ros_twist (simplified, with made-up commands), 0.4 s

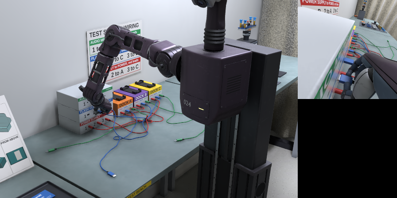R 88 -633 930, 3 -46 -89, -100 -8 1, 4, tips 11 27 90, 15 51 93, 5 38 53, -8 36 47, -18 35 43. Base. Camera 929 770 1642, -59 -72 -37, -78 63 1

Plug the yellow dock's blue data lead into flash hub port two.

twist: {linear: {x: 0.005, y: -0.006, z: 0.001}, angular: {x: 0.01, y: -0.11, z: -0.01}}
gripper: {position: 0.000}
thumb: {thumb_x: 0.001, thumb_y: 0.003, thumb_z: 0.000}
index: {index_x: -0.001, index_y: 0.000, index_z: -0.003}
middle: {middle_x: 0.000, middle_y: 0.000, middle_z: 0.000}
ring: {ring_x: 0.000, ring_y: 0.000, ring_z: 0.000}
little: {little_x: 0.000, little_y: 0.000, little_z: 0.000}
cmd_vel: {linear: {x: 0.000, y: 0.000}, angular: {z: 0.000}}
